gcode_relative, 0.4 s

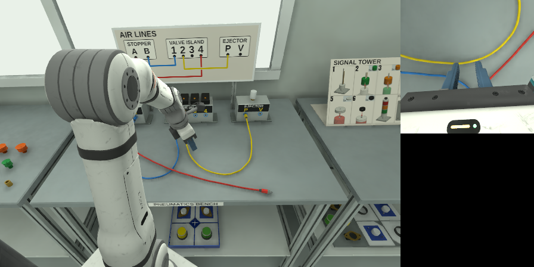R 479 131 92, 25 -14 -96, -54 -84 -2, 30. Base. Camera -14 -224 648, 65 41 -64, 51 -86 -4

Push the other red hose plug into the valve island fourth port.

G91 G1 X-1.9 Y-95.3 Z-3.5 A-0.4 B0.1 C-14.0 S30.4
